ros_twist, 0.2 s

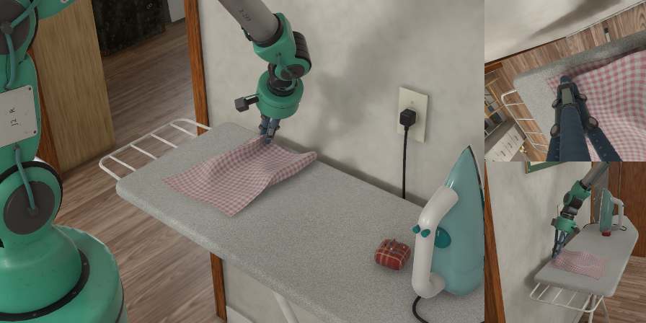R 741 125 915, 18 42 -89, 34 -88 -34, 5. Camera -362 -940 1845, 58 61 -55, 70 -71 -6

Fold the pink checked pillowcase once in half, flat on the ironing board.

twist: {linear: {x: 0.013, y: -0.006, z: -0.037}, angular: {x: -0.57, y: 0.03, z: -0.02}}
gripper: {position: 0.000}
